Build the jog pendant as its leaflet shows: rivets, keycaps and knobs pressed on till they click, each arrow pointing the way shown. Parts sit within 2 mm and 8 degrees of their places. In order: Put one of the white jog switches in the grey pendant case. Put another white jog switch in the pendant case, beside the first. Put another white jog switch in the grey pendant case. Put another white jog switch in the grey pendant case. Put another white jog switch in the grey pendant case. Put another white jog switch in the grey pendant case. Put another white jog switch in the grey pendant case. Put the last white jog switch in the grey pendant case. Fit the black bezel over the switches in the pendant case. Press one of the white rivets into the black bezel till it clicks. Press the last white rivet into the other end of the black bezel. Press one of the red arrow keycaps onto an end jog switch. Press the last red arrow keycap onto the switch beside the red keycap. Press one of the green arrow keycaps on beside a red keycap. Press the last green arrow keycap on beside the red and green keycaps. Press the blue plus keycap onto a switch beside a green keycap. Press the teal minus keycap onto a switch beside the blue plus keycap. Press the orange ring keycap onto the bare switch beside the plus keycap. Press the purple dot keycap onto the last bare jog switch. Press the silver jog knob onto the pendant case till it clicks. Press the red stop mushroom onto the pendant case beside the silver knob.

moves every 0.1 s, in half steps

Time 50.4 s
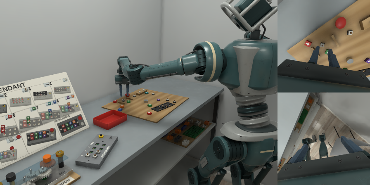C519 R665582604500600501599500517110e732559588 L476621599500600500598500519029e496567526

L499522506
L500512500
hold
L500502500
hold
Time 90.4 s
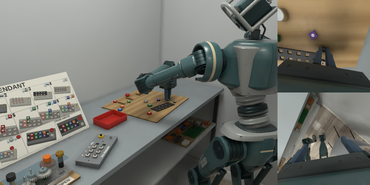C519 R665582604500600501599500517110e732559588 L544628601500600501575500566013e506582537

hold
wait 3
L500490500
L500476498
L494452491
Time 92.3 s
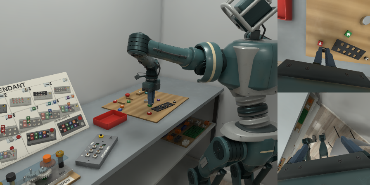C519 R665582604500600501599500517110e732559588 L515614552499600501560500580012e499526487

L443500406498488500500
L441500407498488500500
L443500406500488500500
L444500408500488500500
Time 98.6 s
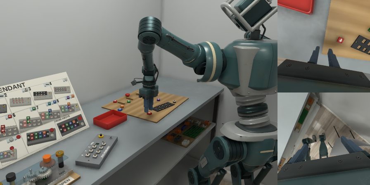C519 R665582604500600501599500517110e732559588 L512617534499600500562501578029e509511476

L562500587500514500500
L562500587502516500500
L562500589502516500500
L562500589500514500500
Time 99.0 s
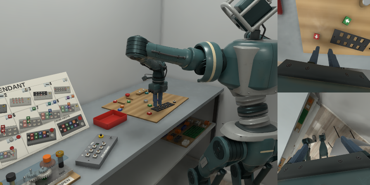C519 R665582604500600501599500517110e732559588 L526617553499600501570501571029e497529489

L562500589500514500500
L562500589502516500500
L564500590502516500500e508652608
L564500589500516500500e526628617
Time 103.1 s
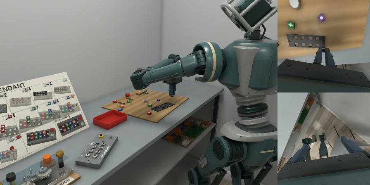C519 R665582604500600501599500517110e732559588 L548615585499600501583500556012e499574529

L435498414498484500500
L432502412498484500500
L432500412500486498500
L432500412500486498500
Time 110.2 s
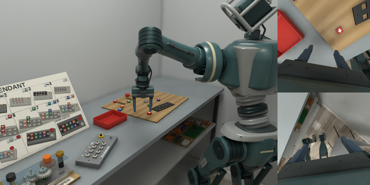C519 R665582604500600501599500517110e732559588 L505617534499600501600501500071e508521471

L562500587500546500500
L564500589502548500500
L564500589502548500500
L564500587500548500500
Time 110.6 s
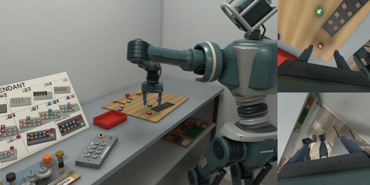C519 R665582604500600501599500517110e731559588 L518617553499600501594501466071e497534486

L564502587500548500500
L562504587500548500500
L556518580500544500500
L550532567500536500500
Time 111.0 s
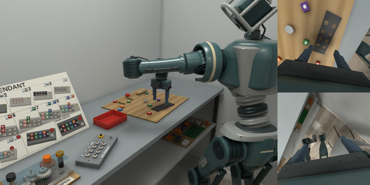C519 R665582604500600501599500517110e732559588 L531618571500600500577501436071e493556507

L531538541500522500500e507546556
L516534520502510500500
L505522505502504500500
L502514500
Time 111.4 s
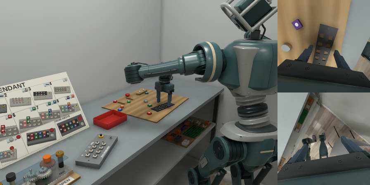C519 R665582604500600501599500517110e732559588 L536625576500600501569501428071e494563515

hold
hold
hold
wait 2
L496500499
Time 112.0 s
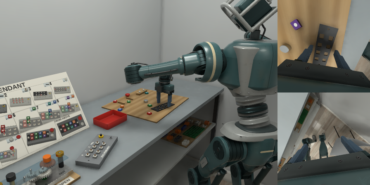C519 R665582604500600501599500517110e732559588 L536626576500600501569501428071e494563515

L494502499
L496510499
L498516498500502498500
L498514498
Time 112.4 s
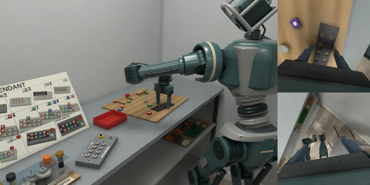C519 R665582604500600501599500517110e732559588 L535628576500600501569500428071e494563514

L500510500
hold
hold
hold
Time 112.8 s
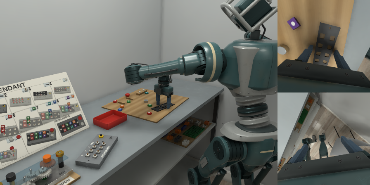C519 R665582604500600501599500517110e732559588 L535629576501600501569500427071e494563514

L500500500500500500460
L500500500500500500460
L500500500500500500460
L500500500500500500460
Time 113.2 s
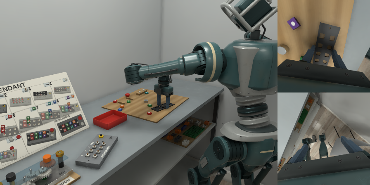C519 R665582604500600501599500517110e732559588 L535629576501600501569500427056e494563514

L500500500500500500490
L500500500500500500490
L500500500500500500490
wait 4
L500488500
L500474498
L497452496
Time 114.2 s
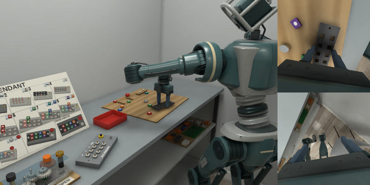C519 R665582604500600501599500517110e732559588 L535625576501600501569500427056e494562513

L492438491500498500500
L478446469500496502500
L464470441500492500500
L450488421500490500500
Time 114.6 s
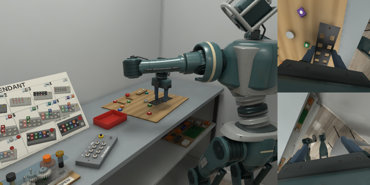C519 R665582604500600501599500517110e732559588 L531616569500600501571501429056e492553505

L442498412498488500500
L442500409498488500500
L441500407500488498500
L439500407500488498500
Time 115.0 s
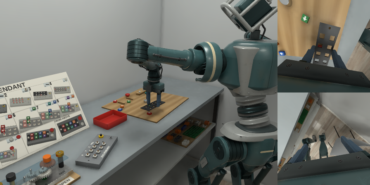C519 R665582604500600501599500517110e732559588 L517616548500600501577501437056e498532484

L439500407500486500500e556426423
L440500409500486500500
L439500407500488500500
L439500407498488500500
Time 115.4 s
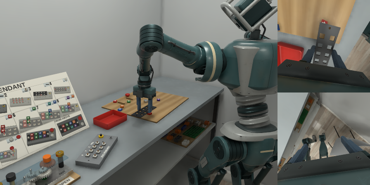C519 R665582604500600501599500517110e732559588 L505616530500600501582501443056e510518469

L440500409498488500500
L440500409498488500500e546482458
L440500409500488500500e542492460
L440500411500488500500e537498465
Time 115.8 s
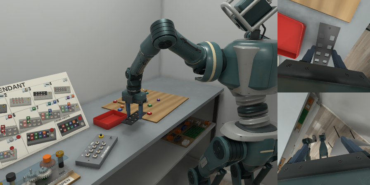C519 R665582604500600501599500517110e732559588 L491616508500600501588501452056e520513460

L439500407498488500500e531504468
L439500407498488500500
L440500409500488502500
L437502407500488502500
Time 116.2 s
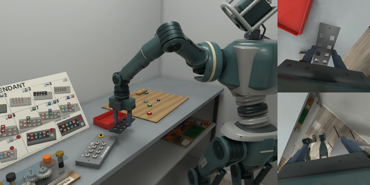C519 R665582604500600501599500517110e732559588 L480616491500600501591501459056e526515454

L440502409498488500500
L437500407498488500500
L440500409498488500500
L440500409500488500500e494540487
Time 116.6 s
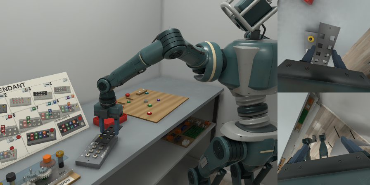C519 R665582604500600501599500517110e732559588 L465616468500600500595500468056e526520450

L440502413500488502500
L448506424498490502500
L460510442498492500500
L476516468
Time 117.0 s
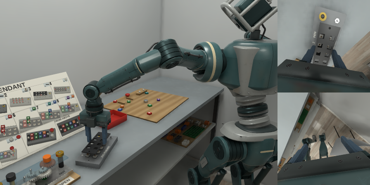C519 R665582604500600501599500517110e732559588 L456617455499600501597501475056e523529449

L491522485
L498518498
L500510500
hold
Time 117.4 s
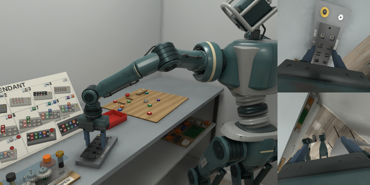C519 R665582604500600501599500517110e732559588 L455621453499600500597501475056e522531450

hold
hold
L500500500
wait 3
L500504500
L500508500
L500508500
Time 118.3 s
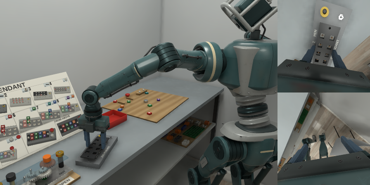C519 R665582604500600501599500517110e732559588 L455622453499600500597501475056e522532450

L500508500
L500508500
L500508500
L500508500
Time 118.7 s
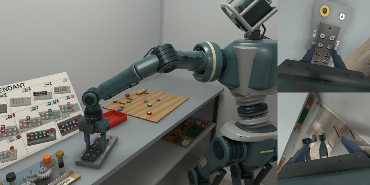C519 R665582604500600501599500517110e732559588 L455624453499600500597501475056e521533450

L500510500
hold
hold
hold
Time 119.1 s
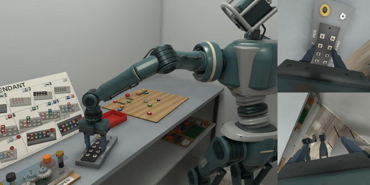C519 R665582604500600501599500517110e732559588 L455625453499600500597501475056e521533450

L500500500500500500515
L500500500500500500507
hold
hold
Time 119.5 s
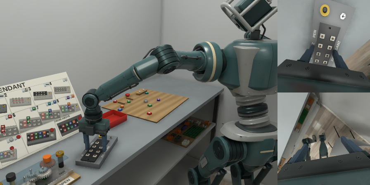C519 R665582604500600501599500517110e732559588 L455625453499600500597501475063e521533450

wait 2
L500490500
L500478502
L503464508
L505460519500500500465
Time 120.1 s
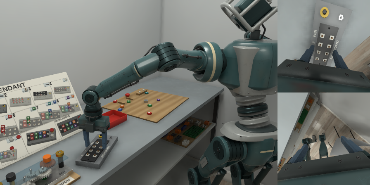C519 R665582604500600501599500517110e732559588 L455620453499600500597501475063e522531450

L512472547
L521488576
L525498597e494474515
L528500605e489478518
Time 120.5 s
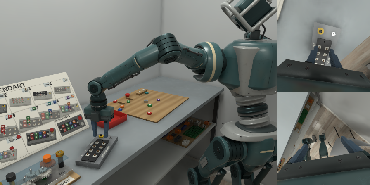C519 R665582604500600501599500517110e731559588 L459617468499600500597501475034e522524452

L528500605500498500500e484480523
L528500605
L526500607
L526500607
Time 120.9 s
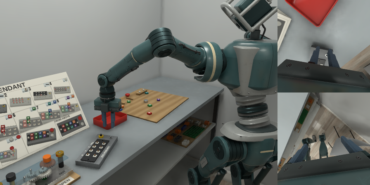C519 R665582604500600501599500517110e732559588 L464617488499600500597501476028e518520458

L528500605
L528500605
L526500607e466512536
L526500607
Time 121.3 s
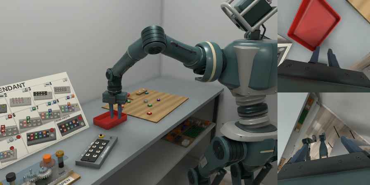C519 R665582604500600501599500517110e732559588 L470617510499600500597501476028e511519466

L526500605
L526500605
L526500605
L526500607
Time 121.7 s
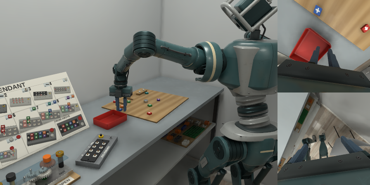C519 R665582604500600501599500517110e732559588 L476617536499600500597501476028e503525476

L526500607
L526500607
L526500605
L526500607
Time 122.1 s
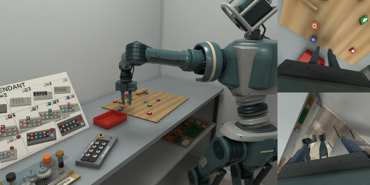C519 R665582604500600501599500517110e732559588 L482617559500600500597500476028e495537489

L524500607
L524498607
L526498607
L526498607e506568594
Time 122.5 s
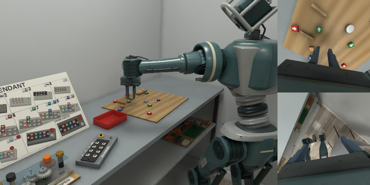C519 R665582604500600501599500517110e732559588 L487616581500600500597500476028e492555507

L527500609
L527500609
L526500605
L526498607
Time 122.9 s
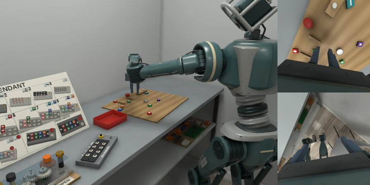C519 R665582604500600501599500517110e732559588 L493616604501600500597499477028e497566530

L526500607
L526500607
L522506594
L519510578
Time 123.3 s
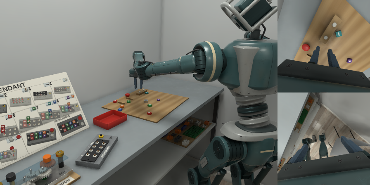C519 R665582604500600501599500517110e732559588 L499617626501600500597499477028e509567552

L510520547
L504524522502500502500
L497520505
L498512502
